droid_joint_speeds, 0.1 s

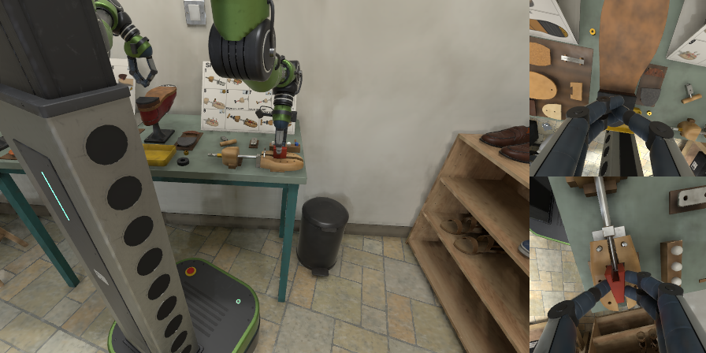R joints -12 1 79 -6 -114 -12, 396 -158 871, 8 6 -100, 92 39 9, 15, tips 0 -17 145, 12 16 147, -12 14 146. L joints 47 -15 119 42 -110 88, 310 367 1027, 0 0 -100, 54 -84 0, 0, tips 0 0 142, 12 0 145, -12 -2 145. Torso joints 833. Base. Camera -292 -503 1265, 72 42 -56, 52 -86 2

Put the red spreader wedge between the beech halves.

[-0.01, 0.01, -0.03, 0.01, 0.02, 0.02, 1.00, 0.000, 0.000, 0.000, 0.000, 0.000, 0.000, 0.000, 0.000, 0.000, 0.00, 0.00, 0.00, 0.00, 0.00, 0.00, 1.00, 0.000, 0.000, 0.000, 0.000, 0.000, 0.000, 0.000, 0.000, 0.000, 0.000, 0.000, 0.000, 0.00]
